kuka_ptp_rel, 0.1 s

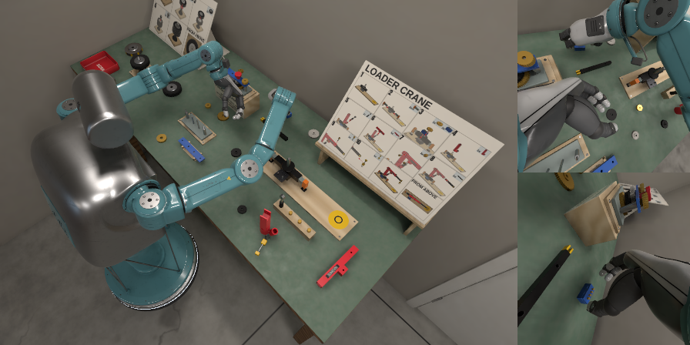R joints 99 18 -58 50 81 -65 -63, 768 -132 62, 46 -10 -88, 21 98 0, 56, tips 15 11 124, 24 82 125, 6 82 125. L joints 99 4 -50 68 88 -95 77, 543 -86 149, -63 -58 -52, -72 19 67, 34, tips 15 -23 125, 24 -71 125, 7 -71 126. Torso joints 149. Base. Camera 77 -740 1043, 35 39 -85, 74 -68 0

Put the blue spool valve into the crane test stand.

R: PTP_REL {A1 -0.39, A2 -1.14, A3 0.31, A4 -2.85, A5 0.24, A6 0.87, A7 -2.25}
R: GRIP(56.2)
L: PTP_REL {A1 0.01, A2 0.00, A3 0.00, A4 0.13, A5 -0.01, A6 -0.01, A7 0.11}
L: GRIP(33.8)
